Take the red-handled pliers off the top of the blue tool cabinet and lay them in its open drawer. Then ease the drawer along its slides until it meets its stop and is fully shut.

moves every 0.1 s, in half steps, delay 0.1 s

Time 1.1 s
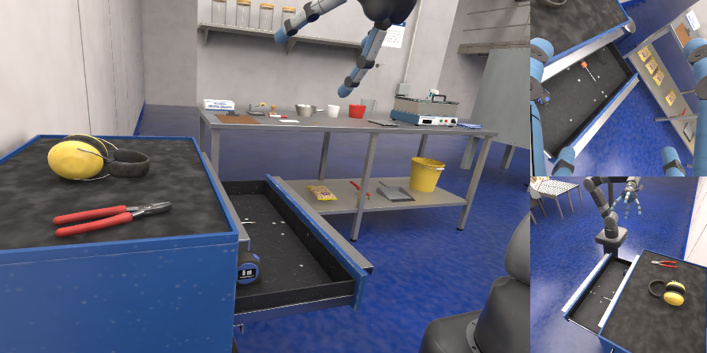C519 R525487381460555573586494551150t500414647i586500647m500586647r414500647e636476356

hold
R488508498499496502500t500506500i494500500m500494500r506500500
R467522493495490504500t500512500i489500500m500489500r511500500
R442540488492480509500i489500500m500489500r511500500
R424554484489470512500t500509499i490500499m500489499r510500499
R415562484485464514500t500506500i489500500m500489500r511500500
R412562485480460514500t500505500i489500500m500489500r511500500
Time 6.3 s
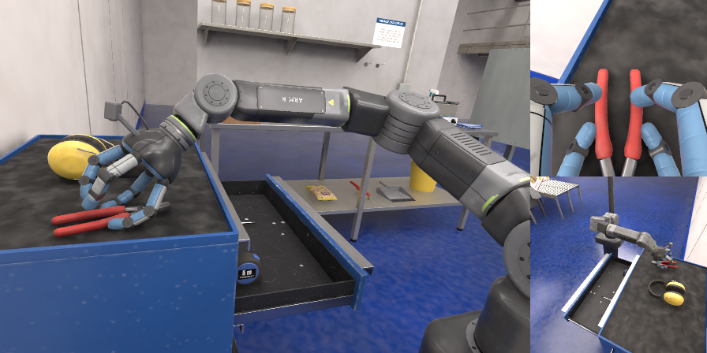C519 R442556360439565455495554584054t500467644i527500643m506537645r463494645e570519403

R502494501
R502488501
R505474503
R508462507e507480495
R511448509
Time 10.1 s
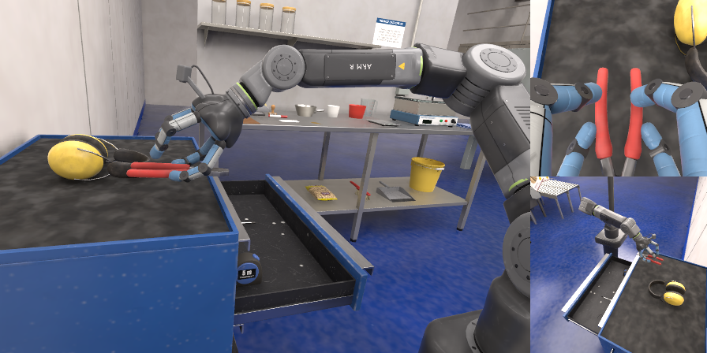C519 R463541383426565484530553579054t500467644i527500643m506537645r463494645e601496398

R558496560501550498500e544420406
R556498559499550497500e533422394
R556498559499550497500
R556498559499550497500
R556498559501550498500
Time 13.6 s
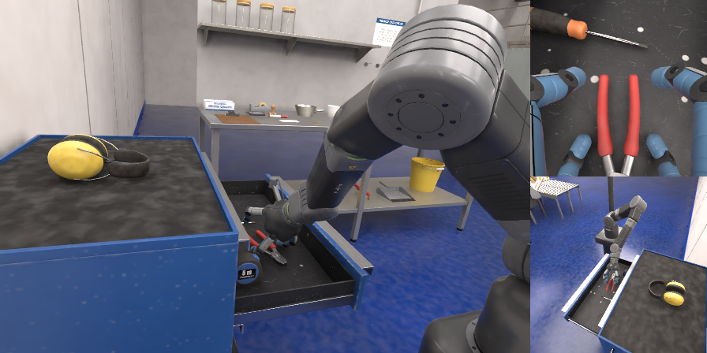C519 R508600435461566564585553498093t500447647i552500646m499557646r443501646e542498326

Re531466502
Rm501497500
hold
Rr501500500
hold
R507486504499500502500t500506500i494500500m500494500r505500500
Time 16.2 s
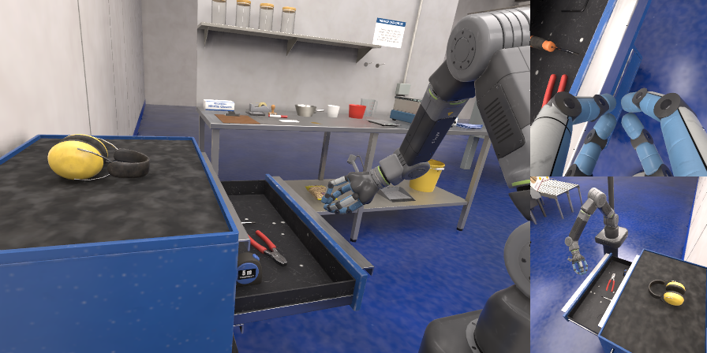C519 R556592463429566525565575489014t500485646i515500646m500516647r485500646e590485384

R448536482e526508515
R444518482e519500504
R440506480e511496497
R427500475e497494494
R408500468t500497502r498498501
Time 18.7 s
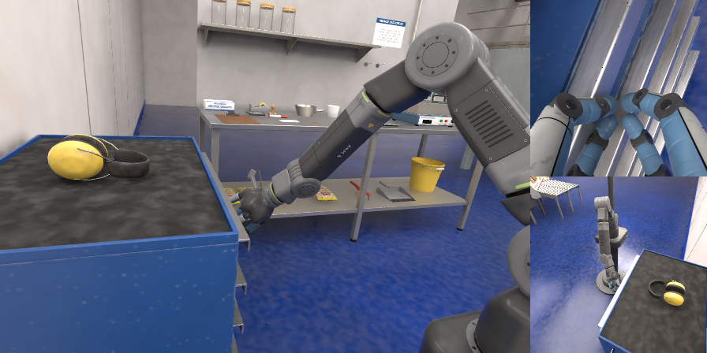C519 R483600439428565523564576488011t500488645i515500646m500516647r487502646e574491384

Rt500495503r497496502
Rt500493503r496495502
R484502491t500492504r495494503
hold
Rt500491505r494493503
R493502492t500490504
R505502491t500488505i501500500r493492502
R530498492t500482504i507500500m500506500r486492502
R559490494t500481504i505500501m500505500r486495502
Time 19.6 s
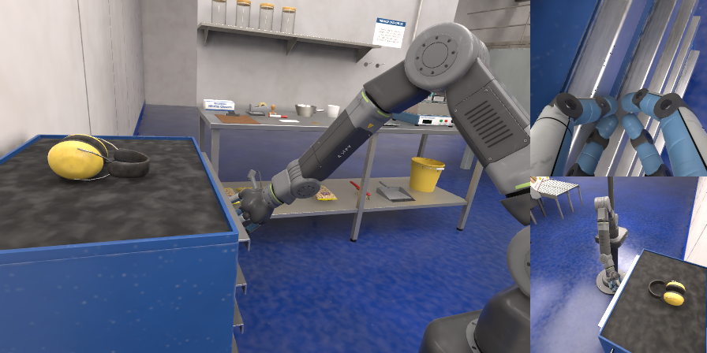C519 R483600439428565523564576488013t500487646i515500646m500515647r487500646e574491384

R589476498t500484502i505500500m500505500r487498501
R612466502t500497500i501500500m500502500r499503499
R613454500t500503498i506500500m500506500r499505499
R604446499t500499498i511500500m500511500r495504499
R582450501t500492498i516500500m500516500r488502499
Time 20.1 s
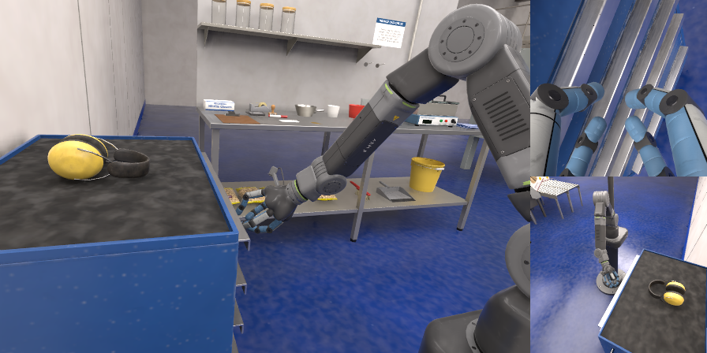C519 R497597439427565523564576488035t500469649i520500647m500521647r474496648e582484379

R559458501t500486499i519500500m500518500r484501500
R534472501t500483500i520500500m500519500r482501500
Rt500482500i520500500m500520500r481501500
R505494499t500484500i518500500m500518500r482500500
hold
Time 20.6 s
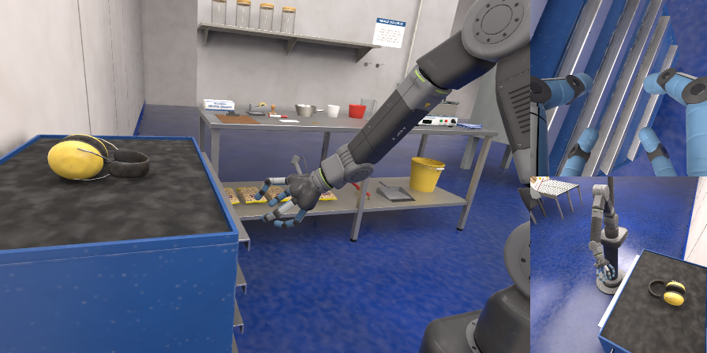C519 R511588439427565522564576488076t500453647i546500647m500545647r455500647e588478373

hold
Rt500498500
hold
hold
hold
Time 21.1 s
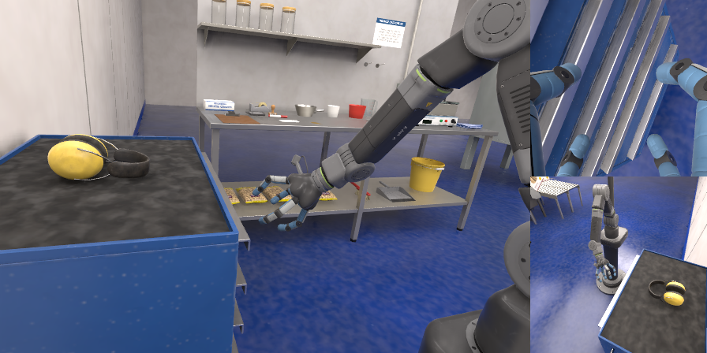C519 R511587439427565522564576488099t500443647i558500647m500557647r443500647e589478373

hold
hold
hold
hold
hold
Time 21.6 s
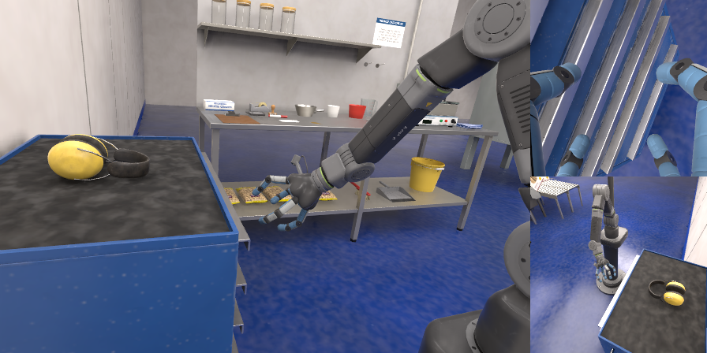C519 R511587439427565522564576488099t500442647i558500647m500557647r443500647e589478373

done
